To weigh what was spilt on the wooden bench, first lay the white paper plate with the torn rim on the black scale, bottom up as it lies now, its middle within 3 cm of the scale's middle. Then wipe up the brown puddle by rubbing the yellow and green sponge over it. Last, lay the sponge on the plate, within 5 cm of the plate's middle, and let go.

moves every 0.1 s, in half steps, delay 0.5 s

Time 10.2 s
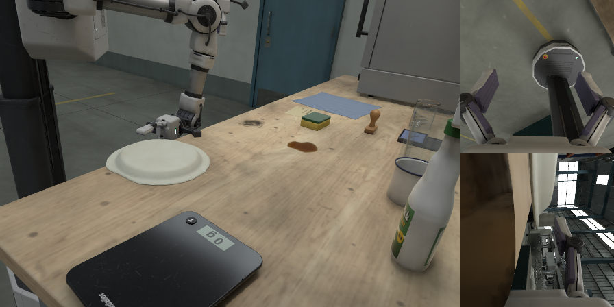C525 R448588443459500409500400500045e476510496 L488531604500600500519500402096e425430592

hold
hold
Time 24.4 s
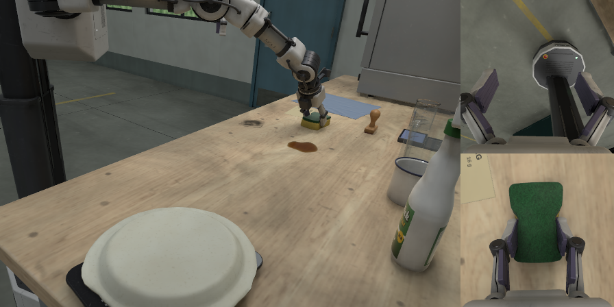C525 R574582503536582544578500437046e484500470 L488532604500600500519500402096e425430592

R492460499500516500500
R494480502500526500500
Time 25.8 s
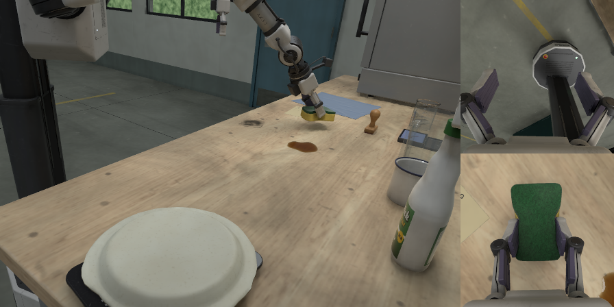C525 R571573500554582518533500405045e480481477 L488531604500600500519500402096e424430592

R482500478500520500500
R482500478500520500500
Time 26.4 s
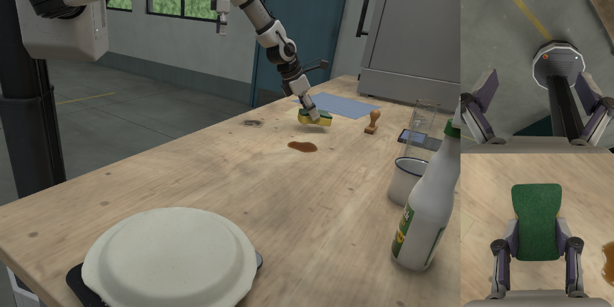C525 R567574494557582506509500400045e478477479 L488532604500600500519500402096e425430592

R455502440500538500500
R458502446500534500500
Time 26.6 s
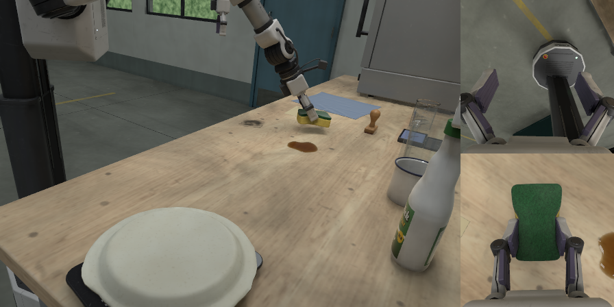C525 R566574491557582502502500400045e478475479 L488531604500600500519500402096e425430592

R465502459500526500500
R478502476498514500500
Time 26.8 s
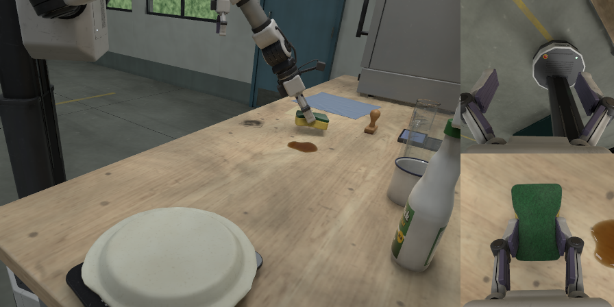C525 R562575486556582494489500401045e477473478 L488532604500600500519500402096e425430592

R489500489498506500500
hold
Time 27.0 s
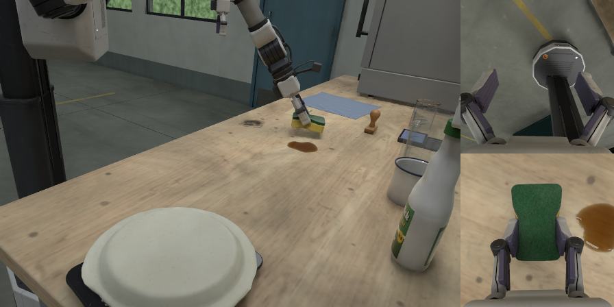C525 R558575480555582486476500403045e477471477 L488531604500600500519500402096e425430592

hold
R496498500
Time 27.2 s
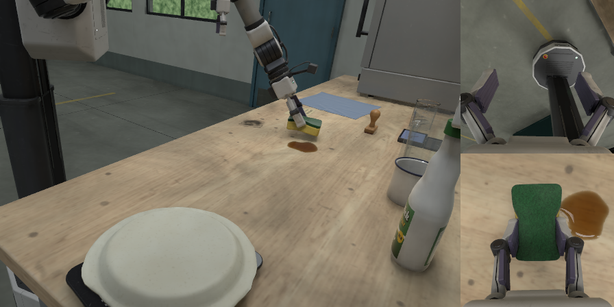C525 R555575477554582482468501405045e476470477 L488531604500600500519500402096e425430592

R494510496
R491532487
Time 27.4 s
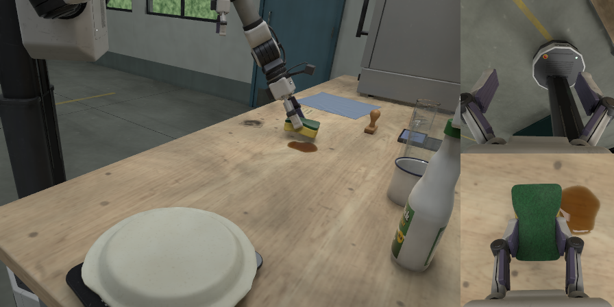C525 R554575475553582480464500407045e476469476 L488531604500600500519500402096e425430592

R486540473
R481530458
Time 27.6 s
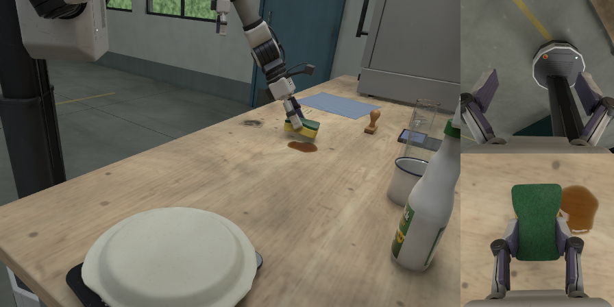C525 R554576475553582479464500407045e476469476 L488532604500600500519500402096e425430592

R476514444
R471508433
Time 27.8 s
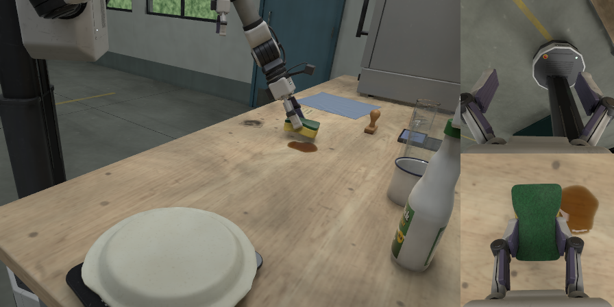C525 R554576474553582479464500407045e476469476 L488531604500600500519500402096e425430592

R470506427
R470506427
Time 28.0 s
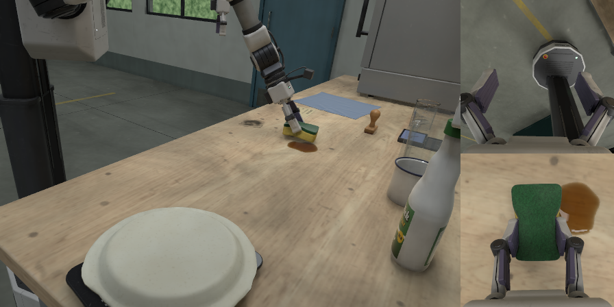C525 R553581472553582479464500407045e478472475 L488532604500600500519500402096e425430592

R475506438
R483504457
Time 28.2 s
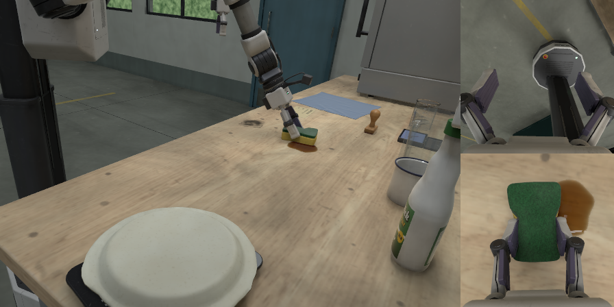C525 R552582469554582480464500407046e478472473 L488532604500600500519500402096e425430592

R499504486
R520502522
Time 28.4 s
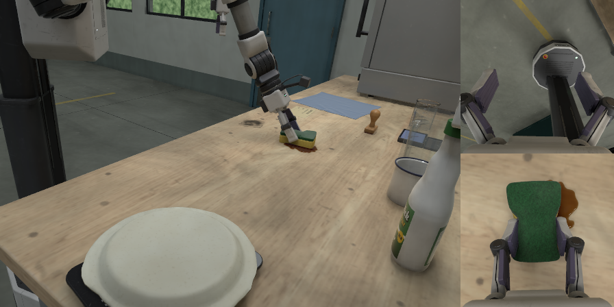C525 R548582460554582480464500407046e478470464 L487532605500600500519500402096e425430592

R536502547
R544504558500500500500
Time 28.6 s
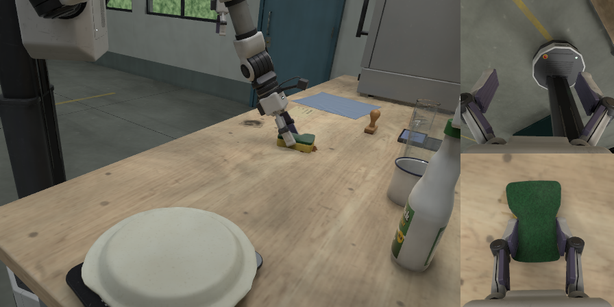C525 R546582454554582480465501407046e478469458 L488531604500600500519500402096e425430592

R542504556
R540502553
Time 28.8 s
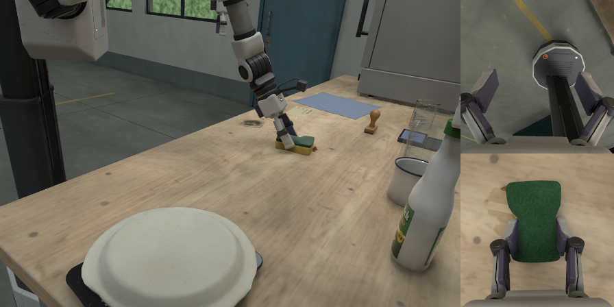C525 R546582452554582480464501407046e478469457 L488531604500600500519500402096e425430592

R526502530
R503502490
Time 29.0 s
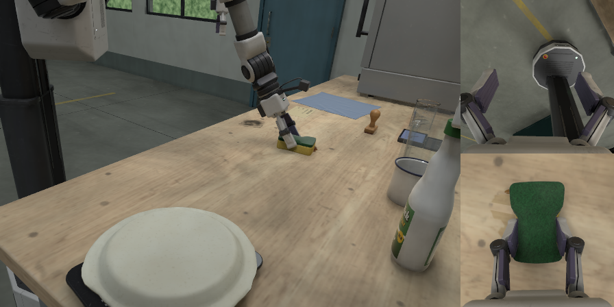C525 R550582456553582479464500407046e479471461 L487531604500600500519500402096e425430592

R484502455
R475502436
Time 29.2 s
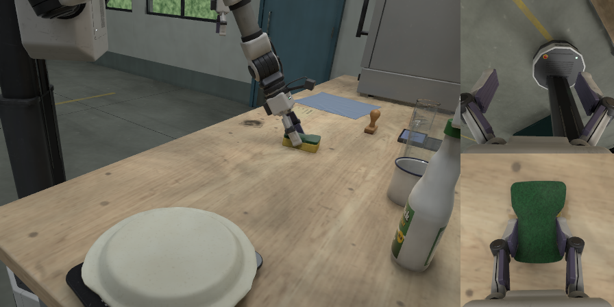C525 R554582462553582479464500407046e479474466 L488531604500600500519500402096e425430592

R472502429
R470502427
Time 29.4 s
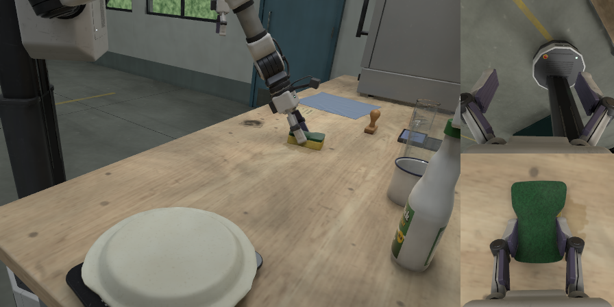C525 R557582465553582479464499407046e480475468 L488531604500600500519500402096e425430592

R473494438 L498498498
R478480452
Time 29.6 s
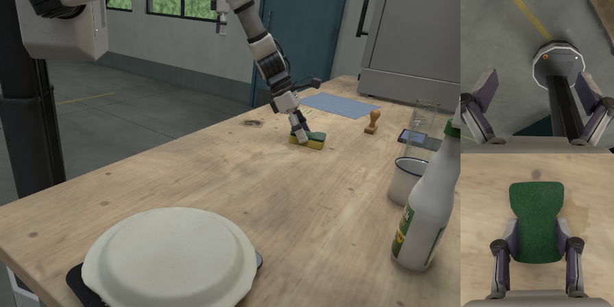C525 R557582463553582479464500407046e480475468 L488532605500600500519500402096e425430592

R477468458500506502500
R474460454500514500500
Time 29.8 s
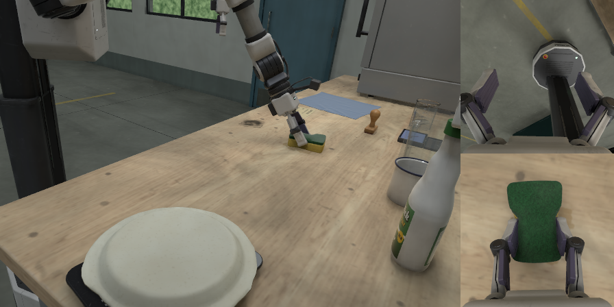C525 R555582457554582480464500407046e480474463 L488532605500600500519500402096e425430592

R464464443498526500500
R456476428498534500500
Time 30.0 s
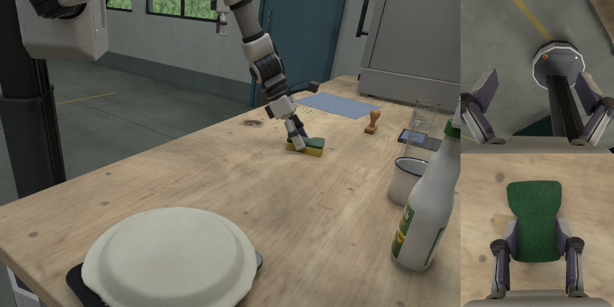C525 R552582449554582480464501407046e479471454 L488531604500600500519500402096e425430592

R450486422500538502500
R450492418500540502500
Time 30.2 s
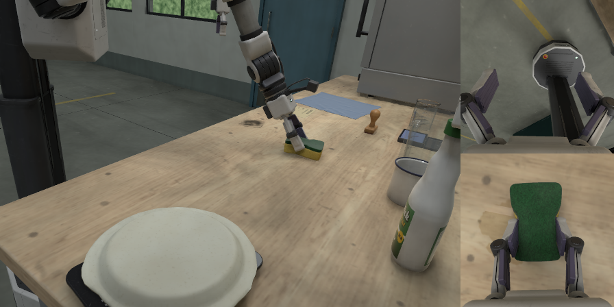C525 R550580445553582480464501407045e478470452 L488531604500600500519500402096e425430592

R450492418498542500500
R450490420498542500500
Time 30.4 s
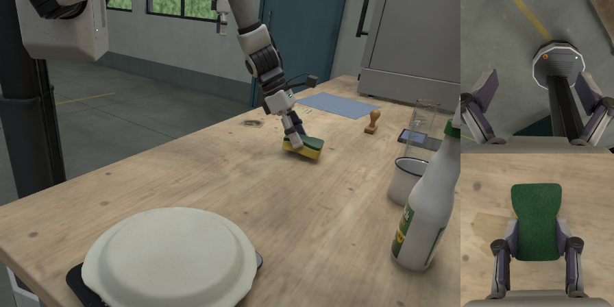C525 R548576440552582477458501409045e476466447 L488531604500600500519500402096e425430592

R450488420498540500500
R448488420498540502500
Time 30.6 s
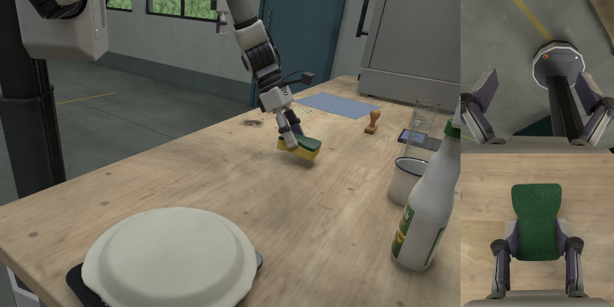C525 R542574430548582469444501417045e473463439 L488531604500600500519500402096e425430592

R446488419498542502500
R446490417498542502500
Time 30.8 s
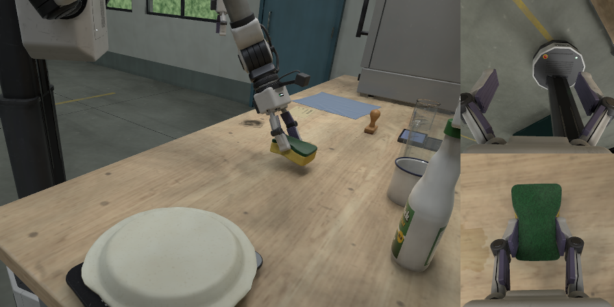C525 R537573422543582463433501426045e471462434 L488531604500600500519500402096e425430592

R448490418498540500500
R450490418498540500500
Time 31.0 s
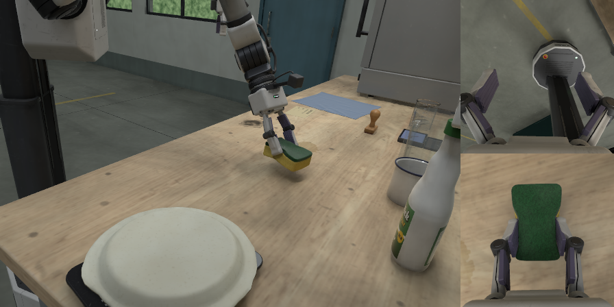C525 R532572414537582457423501436045e469462427 L488531604500600500519500402096e425430592

R451488416498542500500
R451488416498542502500
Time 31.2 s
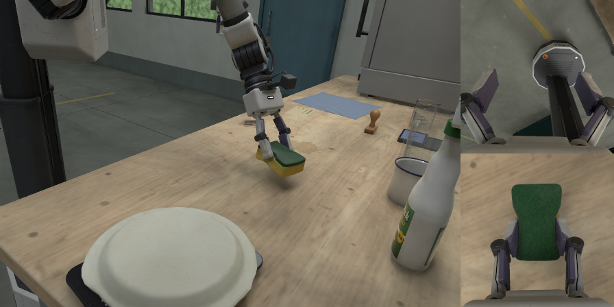C525 R529571407532582453417501444045e467462424 L488531604500600500519500402096e425430592

R450486418498540502500
R450486420498540502500
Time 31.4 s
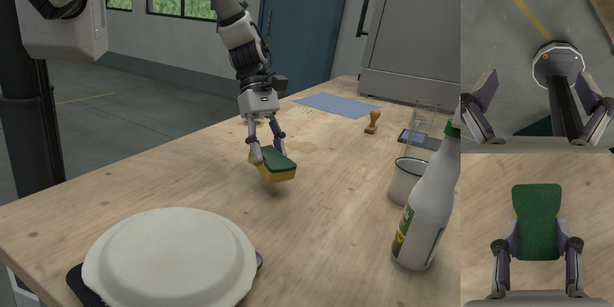C525 R522571397524582448409501459045e462463414 L488531604500600500519500402096e425430592

R448488420498542500500
R448488420498542500500
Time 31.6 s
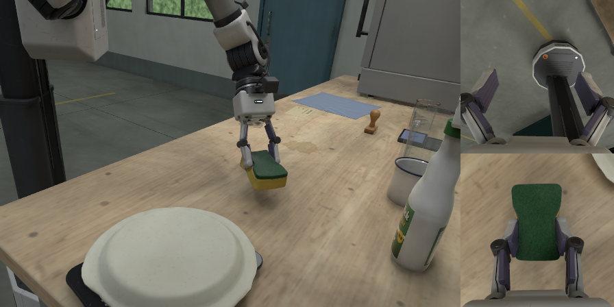C525 R517570388516582446404501473045e459464407 L488531604500600500519500402096e425430592

R448488420498540500500
R446488419498540502500
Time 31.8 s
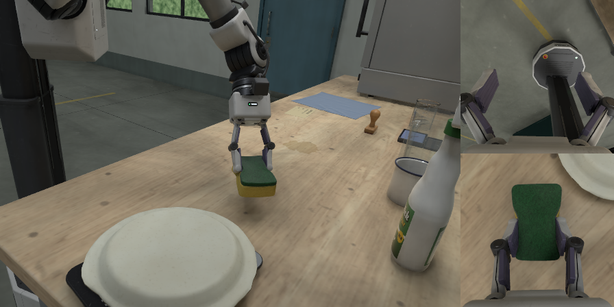C525 R514569381510582444401500483045e457465404 L488531604500600500519500402096e425430592

R446488421498540502500
R448486422498542502500
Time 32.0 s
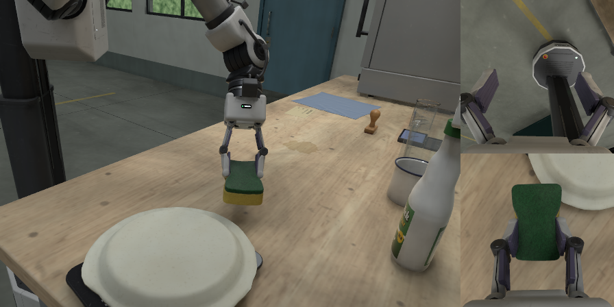C525 R509568373502582443400500497045e453467398 L488531604500600500519500402096e425430592

R454490426498538500500
R459496435498534500500
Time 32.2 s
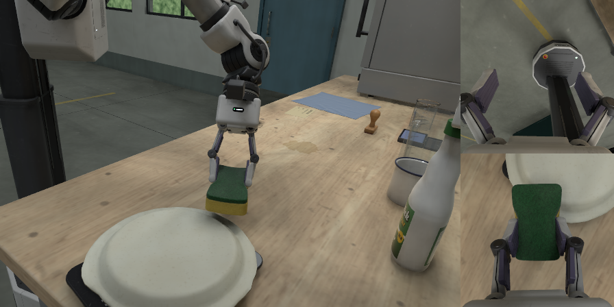C525 R504567365494583444401501512045e448470393 L488531604500600500519500402096e425430592

R468510451498526500500
R480526474498514502500
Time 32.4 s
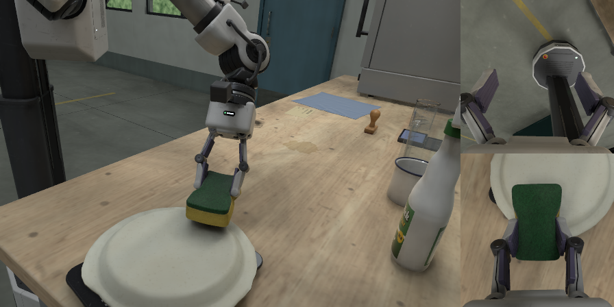C525 R497566354484582446404500529045e442474386 L488531604500600500519500402096e425430592

R489528491498506500500
hold
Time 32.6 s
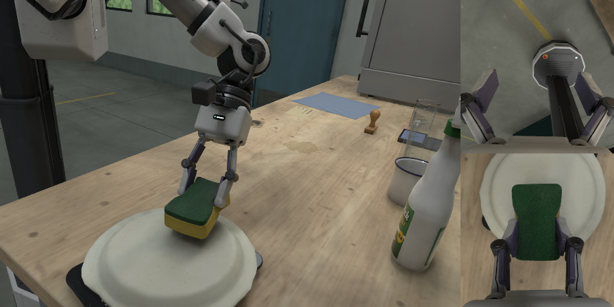C525 R493566346476583449409500542045e440477383 L488531604500600500519500402096e425430592

R496500502500500500500
hold
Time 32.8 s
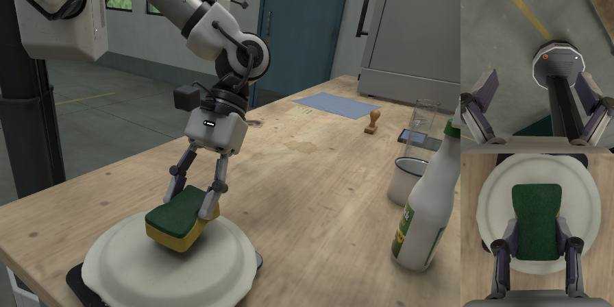C525 R490566342472583451413500549045e439478382 L488531604500600500519500402096e425430592

hold
hold
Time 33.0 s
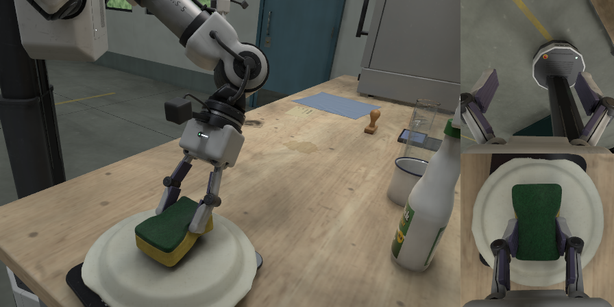C525 R488570340470582452415500552045e441480383 L488531604500600500519500402096e425430592

hold
hold
